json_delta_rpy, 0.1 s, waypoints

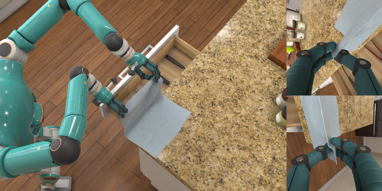R 529 -57 368, 61 -39 -69, 44 -56 70, 0, tips 0 -10 145, 12 1 145, -12 2 146. L 671 87 364, 66 -40 -64, -69 2 -73, 0, tips 0 4 147, 12 -4 146, -12 -7 148. Camera 581 -570 1591, 3 43 -90, 100 -8 -1

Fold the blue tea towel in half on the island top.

{"right": {"position": {"x": -4.9, "y": 5.0, "z": -21.2}, "rotation": {"roll": 2.4, "pitch": -1.3, "yaw": -10.1}, "thumb": {"thumb_x": 0.0, "thumb_y": 19.9, "thumb_z": -10.5}, "index": {"index_x": 0.0, "index_y": -14.0, "index_z": -7.7}, "middle": {"middle_x": 0.0, "middle_y": -17.3, "middle_z": -9.5}}, "left": {"position": {"x": -4.7, "y": 6.1, "z": -21.4}, "rotation": {"roll": -3.2, "pitch": 1.6, "yaw": -2.6}, "thumb": {"thumb_x": 0.0, "thumb_y": -14.0, "thumb_z": -7.0}, "index": {"index_x": 0.0, "index_y": 8.2, "index_z": -3.2}, "middle": {"middle_x": 0.0, "middle_y": 11.5, "middle_z": -5.0}}}
